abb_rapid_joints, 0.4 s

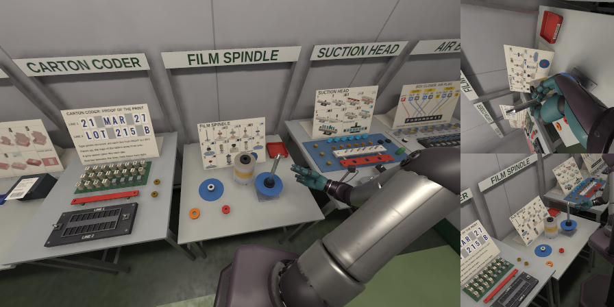R joints 40 48 5 108 76 80 -17, 489 -25 264, 6 96 28, 70 16 -70, 14, tips 15 33 123, 23 62 124, 6 62 124, -10 40 64, -21 40 58. Torso joints 663. Base. Head 13 48. Camera 19 170 827, 65 15 -74, 22 -98 0
MoveAbsJ [40.3,47.6,5.1,108.1,76.2,79.7,-17.5], vmax, fine, tool0;
g_MoveTo 14.3;
Set_thumb [15.4,32.7,122.9];
Set_index [23.3,62.0,124.3];
Set_middle [6.3,62.0,123.9];
Set_ring [-9.7,40.2,64.5];
Set_little [-21.4,39.6,58.3];
Set_torso [663.1];
Set_base [0.0,0.0,0.0];
Set_head [12.8,48.0];

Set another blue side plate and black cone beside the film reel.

MoveAbsJ [43.5,51.6,-0.1,120.0,80.7,75.7,-18.8], vmax, fine, tool0;
g_MoveTo 21.2;
Set_thumb [15.4,28.7,123.9];
Set_index [23.3,65.0,125.3];
Set_middle [6.3,65.0,124.9];
Set_ring [-9.8,40.2,65.8];
Set_little [-21.3,39.3,59.7];
Set_base [0.0,0.1,0.0];
Set_head [12.7,48.0];
